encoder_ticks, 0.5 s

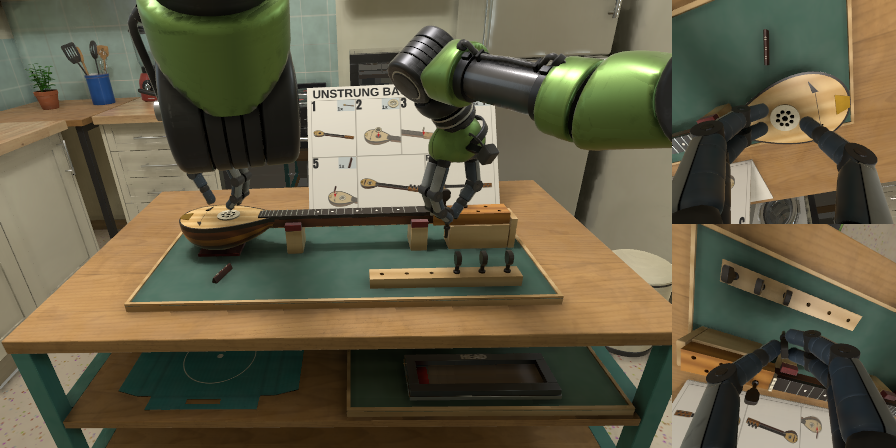R joints -35 21 75 -38 -99 -86, 530 18 999, -2 4 -100, -45 89 4, 4, tips 0 -11 144, 12 10 146, -12 10 145. L joints 14 20 77 -33 -74 -122, 599 411 1005, 0 0 -100, 35 94 0, 34, tips 0 26 145, 12 -25 146, -12 -25 147. Torso joints 829. Base. Camera -102 162 1289, 90 6 -44, 4 -100 -5
1652,2281,2898,1621,922,1064,4,0,-11,144,12,10,146,-12,10,145,2208,2271,2921,1668,1209,663,34,0,26,145,12,-25,146,-12,-25,147,829,0,0,2048

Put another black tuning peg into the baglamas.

1706,2236,2992,1627,1065,821,0,0,-6,142,12,7,144,-12,7,144,2208,2271,2921,1668,1210,663,34,0,26,145,12,-25,146,-12,-25,147,829,0,0,2048
